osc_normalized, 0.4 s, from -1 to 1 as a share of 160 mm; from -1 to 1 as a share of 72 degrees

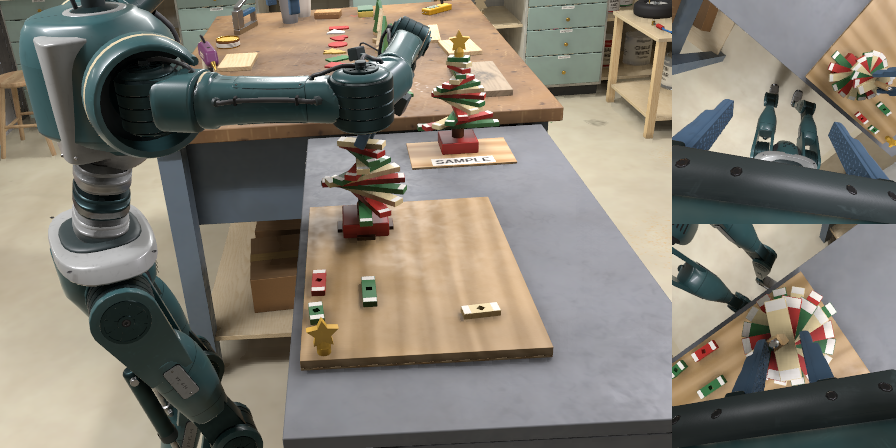R 448 -129 212, -29 31 -90, 74 67 -1, 36. L 401 112 430, 0 0 -100, 0 -100 0, 110. Base. Camera -139 -1273 708, 36 81 -47, 90 -44 -7

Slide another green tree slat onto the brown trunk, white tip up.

[0.036, -0.047, 0.106, 0.000, 0.000, -0.010, 0.34, 0.000, 0.000, 0.000, 0.000, 0.000, 0.000, -1.00, 0.000, 0.000, 0.000]
